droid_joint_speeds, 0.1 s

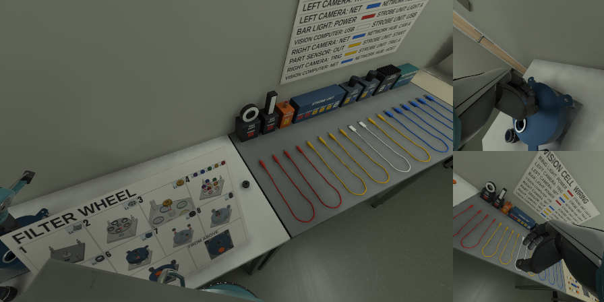R joints 40 57 5 99 71 -98 -11, 468 -438 343, 0 0 -100, 92 39 0, 34, tips 15 22 125, 24 72 125, 6 71 125. L joints -38 40 32 120 14 -99 99, 179 579 79, -3 -1 -100, 24 -97 0, 17, tips 15 -30 124, 24 -62 125, 5 -62 125. Torso joints 371. Base. Head 10 52. Camera 121 14 620, 60 11 -79, 18 -98 0

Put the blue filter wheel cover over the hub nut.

[0.00, 0.00, 0.00, 0.00, 0.00, 0.00, 0.00, 0.64, 0.000, 0.000, 0.000, 0.000, 0.000, 0.000, 0.000, 0.000, 0.000, 0.02, -0.02, -0.06, -0.05, -0.04, 0.05, 0.01, 0.98, 0.000, 0.000, 0.000, 0.000, 0.000, 0.000, 0.000, 0.000, 0.000, 0.000, 0.000, 0.000, 0.00, 0.00, 0.00]
